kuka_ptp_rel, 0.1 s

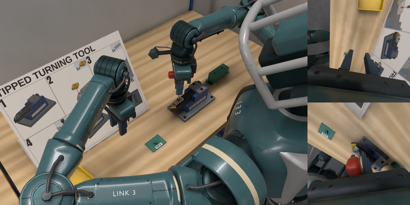R joints 97 19 -81 107 -80 99 -140, 366 -14 135, 0 0 -100, 77 -64 0, 17. L joints 110 60 -91 122 -74 98 -28, 366 235 150, 0 0 -100, 100 -1 0, 32. Torso joints 328. Base. Camera -57 495 785, 49 -46 -74, -68 -73 1

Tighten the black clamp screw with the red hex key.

R: PTP_REL {A1 0.31, A2 -0.02, A3 -0.47, A4 -0.14, A5 0.24, A6 -0.45, A7 10.35}
R: GRIP(0.0)
